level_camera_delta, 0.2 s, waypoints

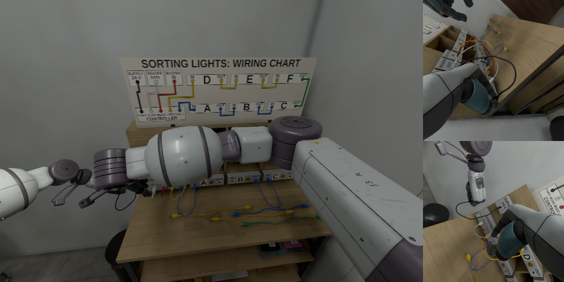R -247 441 429, 27 93 24, -54 -6 84, 11, tips 22 36 153, 23 80 155, 8 55 93. L -451 580 547, -8 88 46, -98 0 -18, 0, tips 22 -45 153, 24 -72 155, 8 -56 78. Base. Head 0 29. Camera 695, 0 48 88, 100 0 0

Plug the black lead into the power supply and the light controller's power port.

R506514498501513501501t500499500i500500500m500500500 L509508503500501500501t503483495i503517494m500500500 B500500500
